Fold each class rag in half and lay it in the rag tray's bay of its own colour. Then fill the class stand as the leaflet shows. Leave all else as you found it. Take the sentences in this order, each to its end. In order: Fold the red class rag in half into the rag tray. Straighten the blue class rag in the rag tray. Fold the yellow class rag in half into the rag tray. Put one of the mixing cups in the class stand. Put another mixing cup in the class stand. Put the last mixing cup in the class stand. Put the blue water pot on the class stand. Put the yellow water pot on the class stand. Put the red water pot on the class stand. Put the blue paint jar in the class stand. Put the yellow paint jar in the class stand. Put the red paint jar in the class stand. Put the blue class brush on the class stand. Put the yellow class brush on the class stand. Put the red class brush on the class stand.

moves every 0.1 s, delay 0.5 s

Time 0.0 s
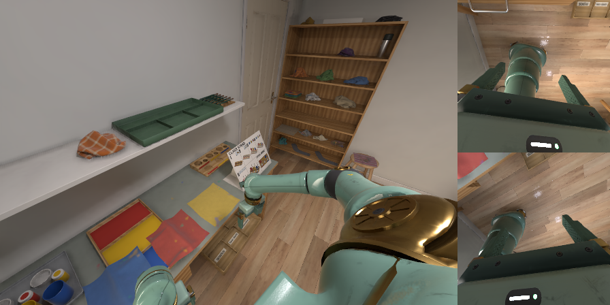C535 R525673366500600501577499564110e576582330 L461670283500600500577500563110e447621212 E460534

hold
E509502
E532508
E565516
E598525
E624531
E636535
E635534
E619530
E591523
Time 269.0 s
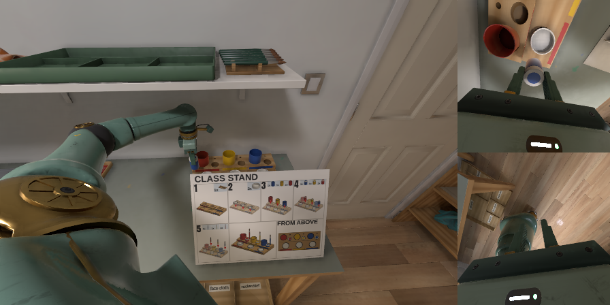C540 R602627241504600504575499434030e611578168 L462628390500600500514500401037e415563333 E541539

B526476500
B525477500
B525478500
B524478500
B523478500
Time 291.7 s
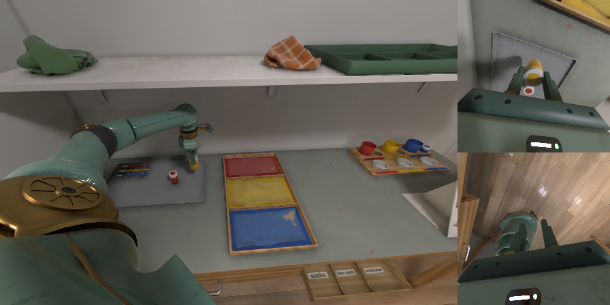C540 R602627241504600504575499434030e613578168 L461628391500600500515501401037e417564334 E541539

L500499500 B506493500
B508492500
B509492500
B510491500
B511489500
B512488500
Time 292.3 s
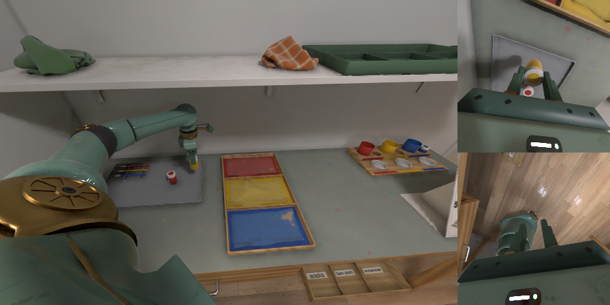C540 R602627241504600504575499434030e613578168 L461628391500600500515501401037e417564334 E541539

B514487500
B515486500
B516485500
B517484501
B517483501
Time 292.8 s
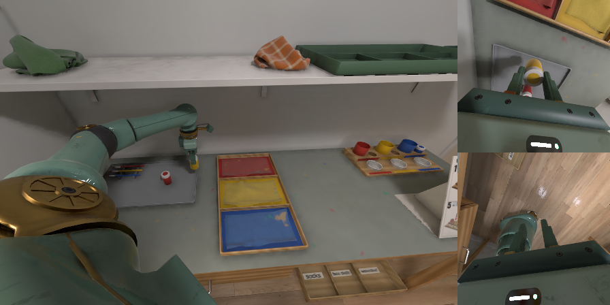C540 R602626241504600504575499434030e614578168 L462628391500600500515500401037e418564334 E541539

B518482500
B520481500
B521480500
B522479500
B523478500
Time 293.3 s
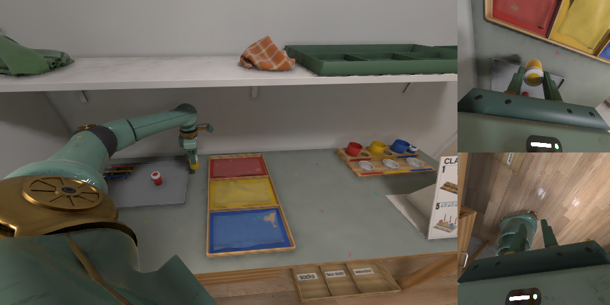C540 R602627241504600504575499434030e613578168 L461628391500600500515500401037e418564334 E541539

B523477500
B524476500
B525476500
B526475500
B527474500
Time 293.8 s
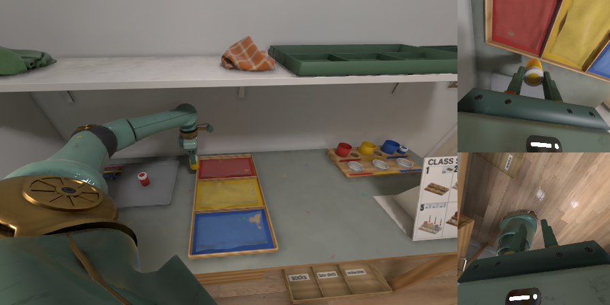C540 R602627241504600504575499434030e615578169 L461628391500600500515501401037e419564334 E541539

B527474501
B528473501
B529472500
B529472500
B530471500
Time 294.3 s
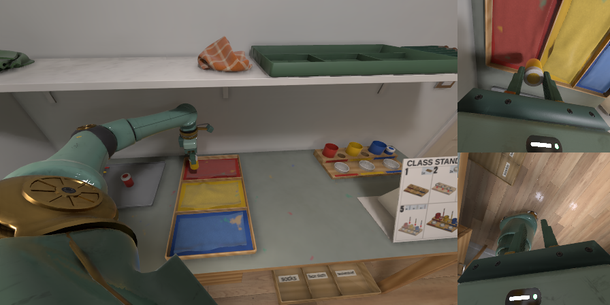C540 R602627241504600504575499434030e613578168 L461628391500600500515501401037e418564334 E541539

B530471500
B531471500
B531470500
B532469501
B532469501
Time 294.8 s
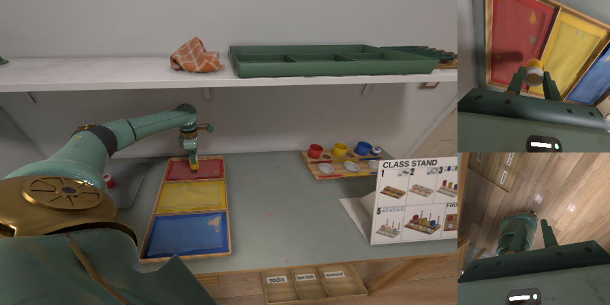C540 R602627241504600504575499434030e613578168 L461628391500600500515501401037e417564334 E541539

B532469500
B533468500
B533468500
B533468500
B533468500
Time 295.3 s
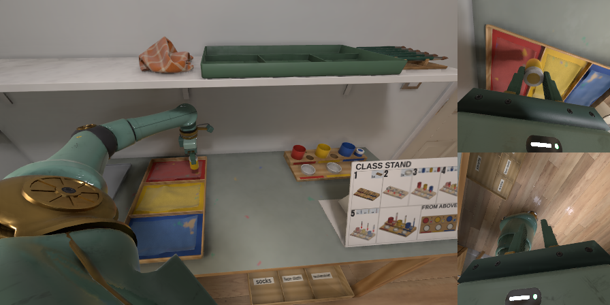C540 R602627241504600504575499434030e613578168 L461628391500600500515500401037e418564334 E541539

B533468500
B534468500
B534467501
B533467501
B533468500
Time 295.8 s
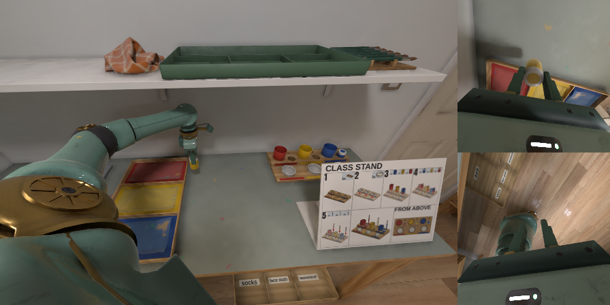C540 R602627241504600504575499434030e613578168 L461628391500600500515501401037e417564334 E541539

B533468500
B533468500
B533468500
B533469500
B533469501
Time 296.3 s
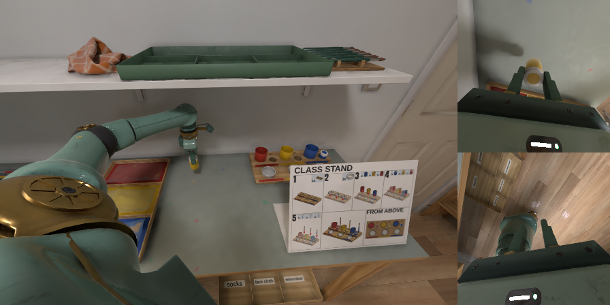C540 R602627241504600504575499434030e616578169 L461628391500600500515501401037e420564334 E541539

B532469501
B532469500
L500499499 B531470500
B531470500
B530471500
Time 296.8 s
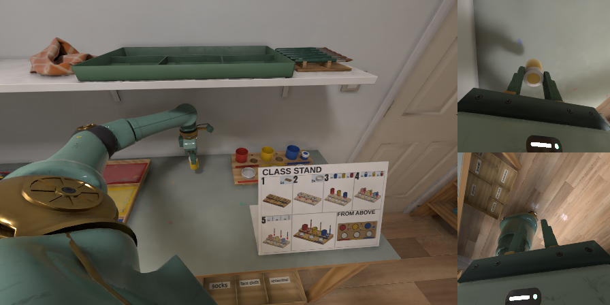C539 R602627241504600504575499434030e613578169 L461628391500600500515501401037e417564334 E541539

B530471500
B529472500
B529473500
B528473500
B527473501
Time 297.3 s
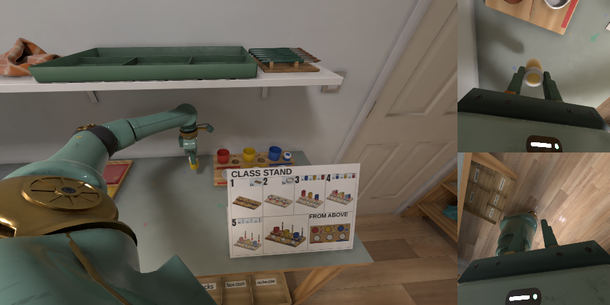C540 R602627241504600504575499434030e613578168 L461628391500600500515501401037e418564334 E541539

B526474501
B526475500
B525476500
B524477500
B524478500
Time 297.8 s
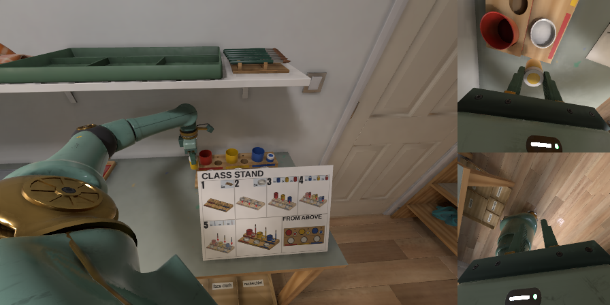C540 R602627241504600504575499434030e615578168 L461628391500600500515500401037e420564334 E541539

B523478500
B521479500
B520480500
B520481500
B519482501
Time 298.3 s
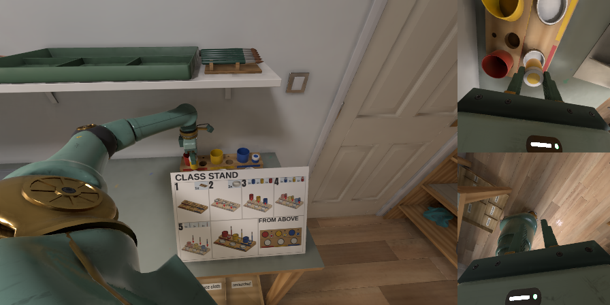C540 R602627241504600504575499434030e615578169 L461628391500600500515500401037e419564334 E541539

B518483501
B517484500
B515485500
B514486500
B513487500
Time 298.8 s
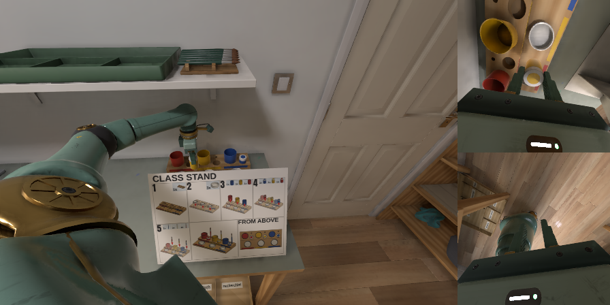C539 R602627241504600504575499434030e613578169 L461628391500600501515501401037e418564334 E541539

B512488500
B511489500
B510491500
B509492500
B508493500
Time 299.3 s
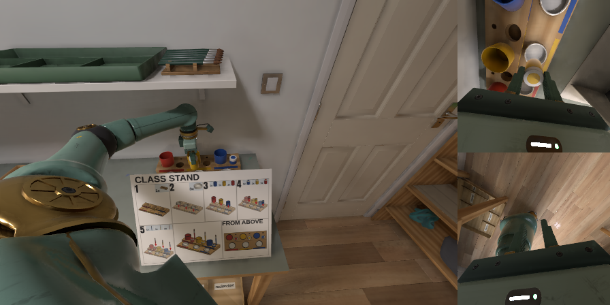C540 R602627241504600504575499434030e613578168 L461628391500600500515501401037e418564334 E541539

B506494500
B505495500
B504496500
B503497500
hold
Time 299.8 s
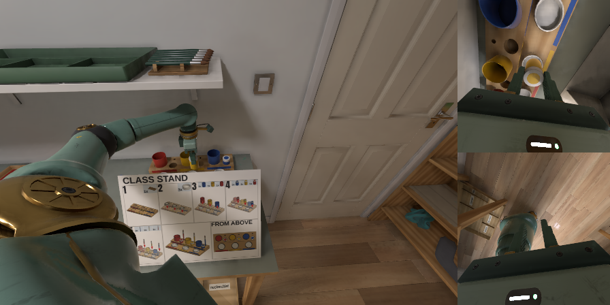C540 R602627241504600504575499434030e614578168 L461628391500600500515500401037e418564334 E541539

hold
hold
L497507508
L496513517
L497513522
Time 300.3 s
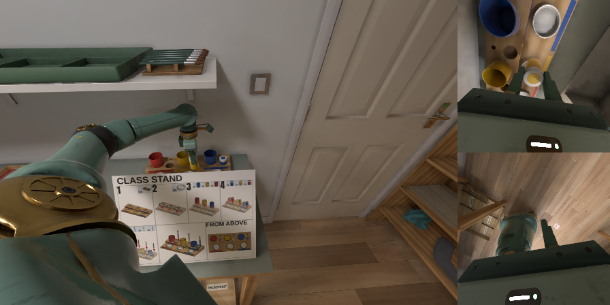C540 R602627241504600504575499434030e613578168 L461628391500600500515501401037e418564334 E541539

L497508524
L497505524
L499503523
L500503519
L499504513
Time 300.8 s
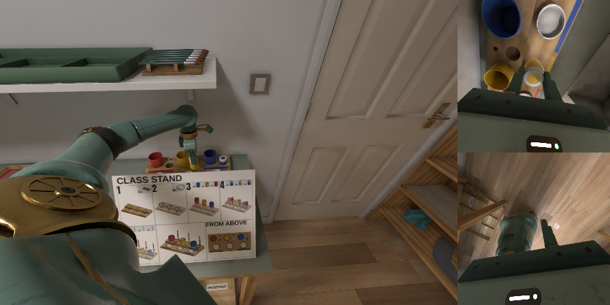C540 R602627241504600504575499434030e613578168 L460631394500600500515500401037e421566335 E541539

L499506506
L500506502
L499504500
hold
hold
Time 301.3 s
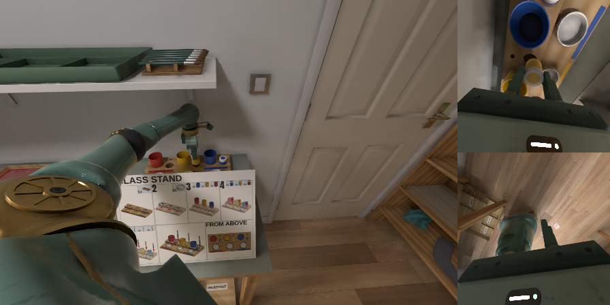C540 R602627241504600504575499434030e613578168 L459635407500600500515500401037e436570339 E541539

hold
L501501500
L502502501
L501503500
L500504500
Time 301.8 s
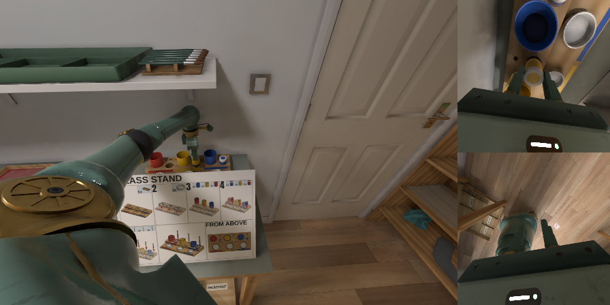C540 R602627241504600504575499434030e613578168 L459637408500600500515501401037e438570340 E541539

L499505500
L500504500
L500504500
L500503499
hold
hold
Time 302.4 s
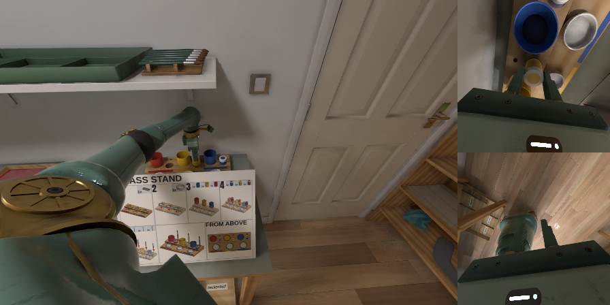C540 R602627241504600504575499434030e613578168 L460639408500600500515500401037e439571340 E541539

hold
L500501500
L500503500
L500506500
L499508500
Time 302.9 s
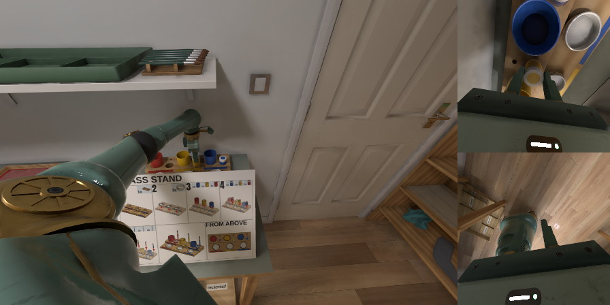C540 R602627241504600504575499434030e613578168 L460641408500600501515501401037e440572340 E541539

L499508500
L500508500
L500507500
L500504500
L500502499
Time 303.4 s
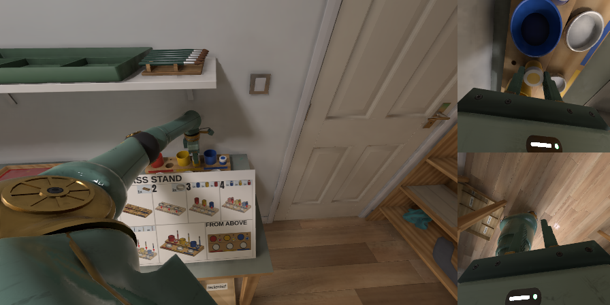C540 R602627241504600504575499434030e613578168 L460643408500600500515500401037e442572340 E541539

hold
hold
hold
L500501499500500500515
L500500499500500500513
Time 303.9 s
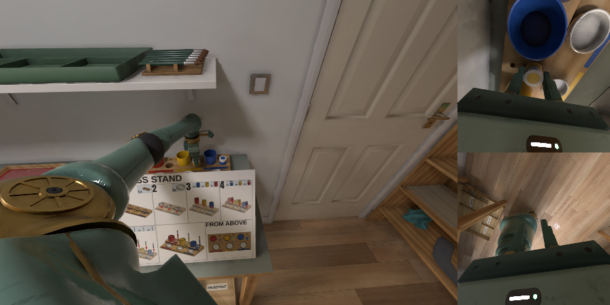C539 R602627242504600504575499434030e613578169 L460647409500600500515501401037e445573340 E541539

L500499500
hold
L500498499
hold
L499497500
L499487500
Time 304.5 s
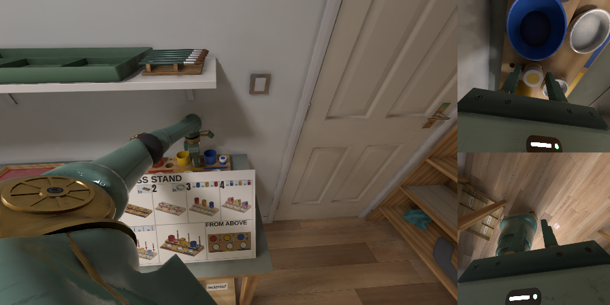C540 R602627241504600504575499434030e613578168 L460647408500600501515501401050e444573340 E541539

L500475500
L499469499
L499469497500500500505
L500479487
L501491476
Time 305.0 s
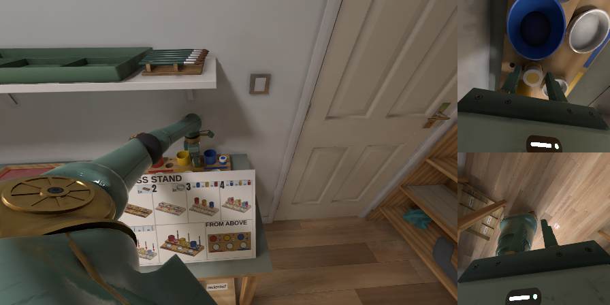C540 R602627241504600504575499434030e613578168 L460646408500600501515501401050e443573340 E541539

L501497469499500499500
L501498470
L501499481
L501501492
L501501498
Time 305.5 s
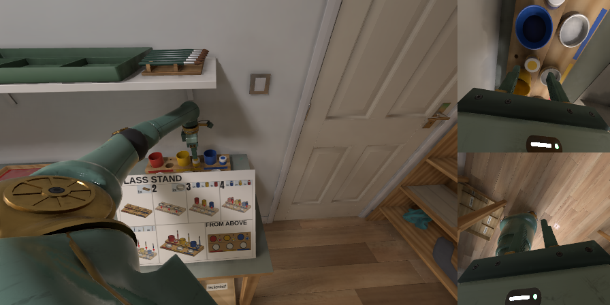C540 R602627241504600504575499434030e613578168 L460632405499600501515501401055e429569337 E541539

hold
hold
B499501500
B498502500
B497503500
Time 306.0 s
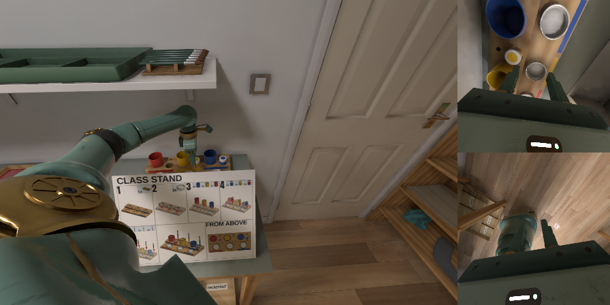C539 R602627241504600504575499434030e613578169 L460631395500600501515501401055e421567334 E541539

B495505500
B493506500
B491508500
B490509500
B489510500
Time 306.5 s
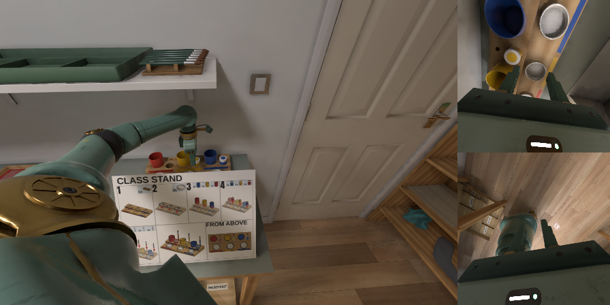C540 R602627241504600504575499434030e613578168 L460631395500600500515500401055e420567334 E541539

B487512500
B486514500
B484515500
B483516500
B482517500
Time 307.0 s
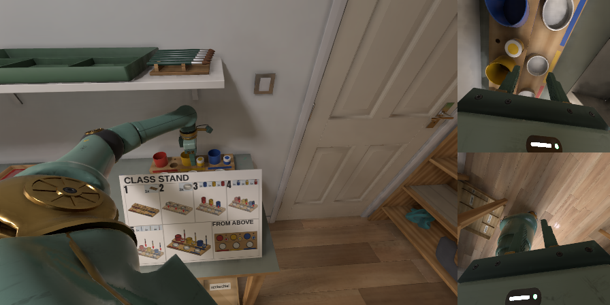C540 R602627241504600504575499434030e613578168 L460631395500600500515500401055e420567334 E541539

B480519500
B478520500
B477521500
B476522500
B475523500
